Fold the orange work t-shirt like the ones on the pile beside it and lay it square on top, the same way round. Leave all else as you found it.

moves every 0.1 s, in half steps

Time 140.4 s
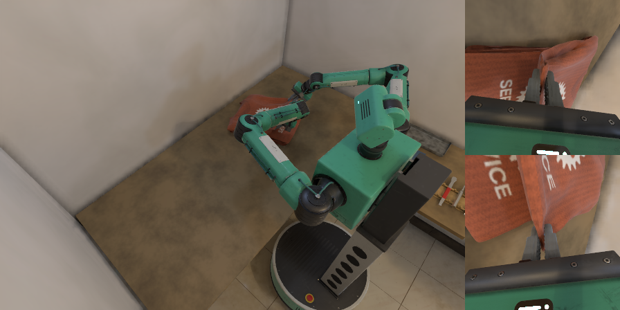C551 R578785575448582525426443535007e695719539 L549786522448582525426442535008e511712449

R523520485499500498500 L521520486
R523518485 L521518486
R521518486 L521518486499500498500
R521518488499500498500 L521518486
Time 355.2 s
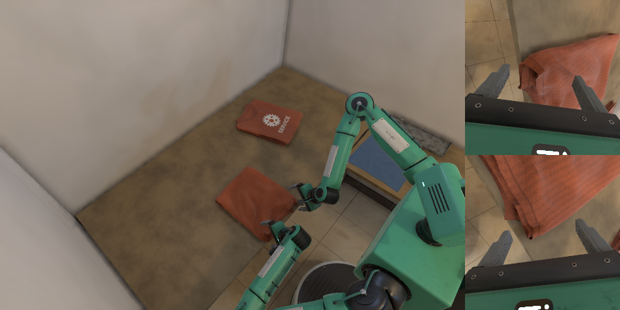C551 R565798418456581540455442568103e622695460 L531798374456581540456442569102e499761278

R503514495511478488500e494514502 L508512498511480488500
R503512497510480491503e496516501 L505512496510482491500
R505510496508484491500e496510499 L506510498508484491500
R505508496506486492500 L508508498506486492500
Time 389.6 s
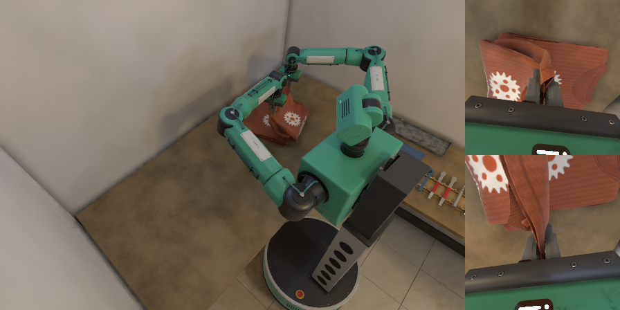C551 R570764574498600501410498543008e662699547 L545764526498600500411498545008e493702449

R474526510 L472528510e494524500
R472526510499502496500 L472526510499500496500e494526500
R474524510 L473526508e496522501
R476524509499500498500 L475524507499500498500
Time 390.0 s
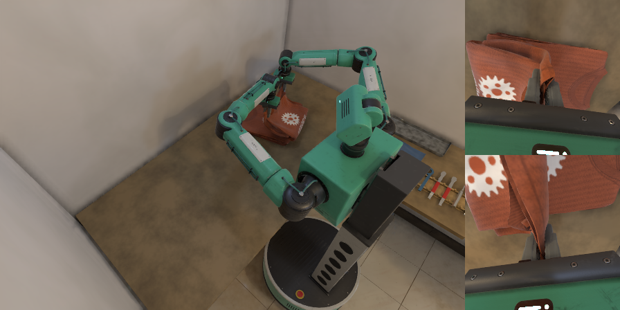C551 R564770577501600500410501544008e653701549 L539770528500600499411501545008e492706449

R478522509499500498500 L478522509499502498500
R479522506499500496500 L479520508
R479518506 L481520508499500498500
R481516506499500498500e465506502 L481516508499500496500
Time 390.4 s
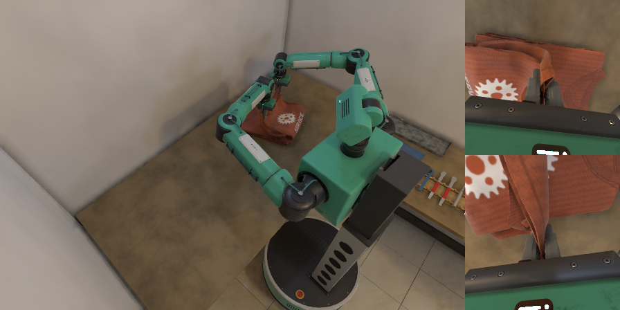C551 R559776579503600499410503544008e646703549 L534775531502600498411503546008e491710449

R483514505e465506502 L485514504
R486512502499500498500 L487512504
R492506500 L492508500
R498500499
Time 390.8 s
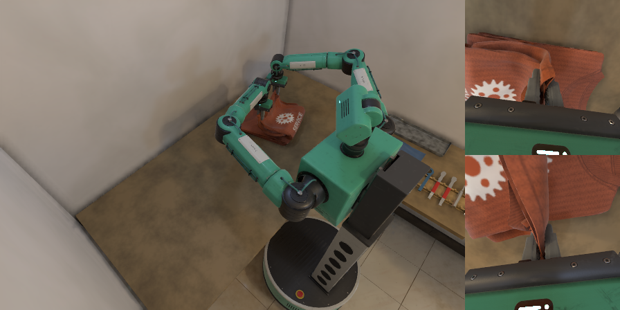C551 R557778580504600498410504544008e641704550 L532778532503600497411503546008e491712449

hold
hold
hold
hold
R494502500 L492502500499500498500
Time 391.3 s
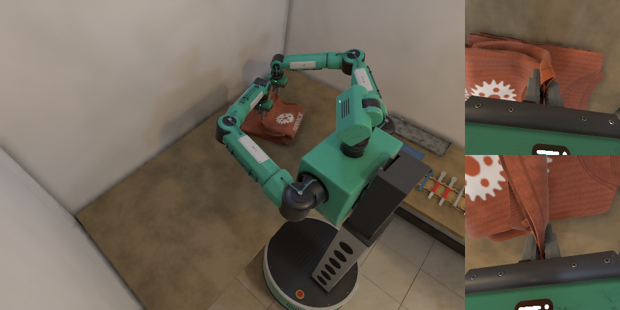C551 R557778580503600498410504544008e641704550 L532778532502600498411503546008e491712449

R488506501499502498500 L486506502
R484510503 L480510504499502498500
R482512503499502496500 L478512504499502496500
R481512506 L477514507499502496500
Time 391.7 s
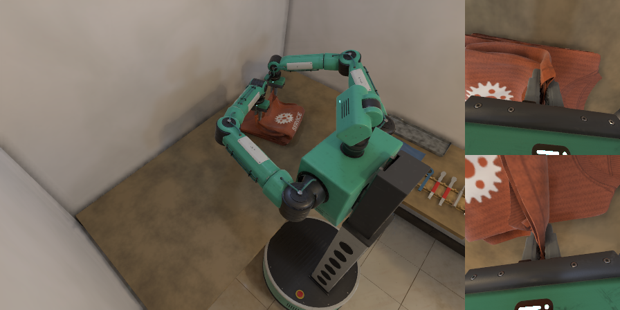C551 R554781582505600498411506545008e636706550 L528780533504600497412505547008e491715449

R481514506499502498500 L475514507499502498500
R479516506499502496500 L475516507499502498500
R477516507499502496500 L475518507499502496500
R477516507499502496500 L473520508
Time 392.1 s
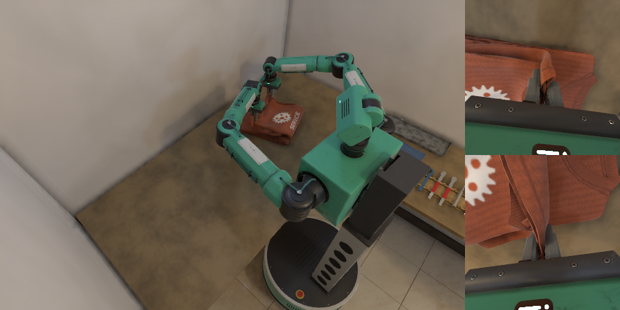C551 R549785584507600496412508546008e629709549 L523784536507600496413508548008e491718449

R479518506499502496500 L473518508499502498500
R479518506499502498500 L475518507497502497500
R479518506499502498500 L476520509e517514510
R481518506499502496500 L476520509499502498500
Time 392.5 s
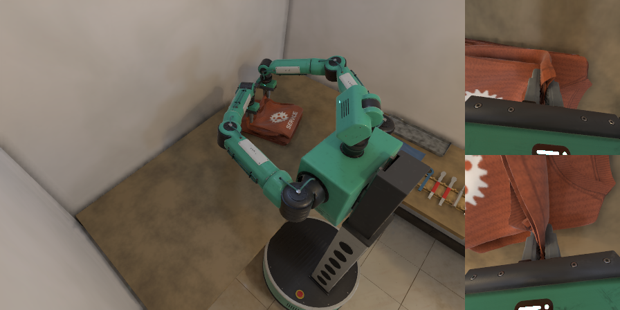C551 R544789586509599495413510548008e621712548 L517789538509599494413511549008e493722450

R480516504 L478516509499502498500
R485516504499500496500 L479516506499502496500
R487514504 L481516506
R486512502499502498500 L484514503499500498500
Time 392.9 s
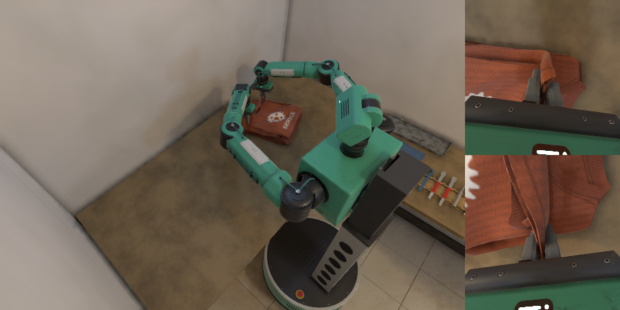C551 R541793587512599494413513548008e614716546 L513793540511599493414513550008e495725452

R488510501499502498500 L488510501
R494504500 L494506500
L498500499500500500500
hold
